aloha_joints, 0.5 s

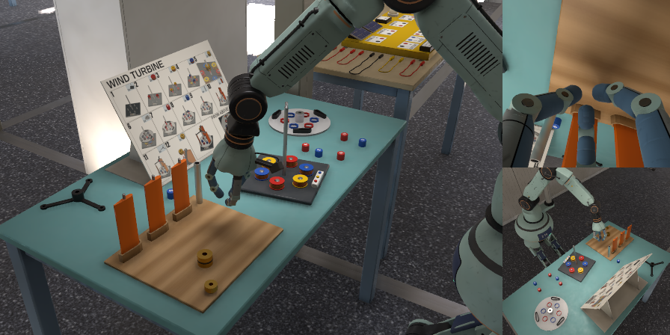R joints -21 30 97 -20 33 -39, 522 175 91, 23 -5 -97, 26 97 2, 15, tips 0 -14 147, 14 8 147, -14 8 147. Torso joints 230. Base. Camera -2 970 713, 44 -75 -50, -86 -50 0
[-0.369, 0.528, 1.693, -0.343, 0.583, -0.681, 0.10, 0.000, -0.014, 0.147, 0.014, 0.008, 0.147, -0.014, 0.008, 0.147, 0.230, 0.000, 0.000, 0.000]

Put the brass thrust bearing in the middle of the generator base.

[-0.635, 0.551, 1.795, -1.082, 0.502, 0.119, 0.00, 0.000, -0.005, 0.147, 0.005, 0.003, 0.147, -0.005, 0.003, 0.147, 0.230, 0.000, 0.000, 0.000]
